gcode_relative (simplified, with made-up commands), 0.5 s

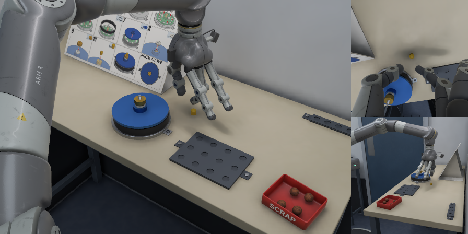R 723 195 75, -1 0 -100, -27 -96 0, 30, tips 0 -28 176, 30 123 159, 0 26 178, -30 124 157. Camera -36 -309 701, 64 46 -61, 58 -81 0

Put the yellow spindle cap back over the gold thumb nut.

G91 G1 X11.7 Y-10.9 Z-20.9 A0.0 B-0.3 C10.7 S29.5
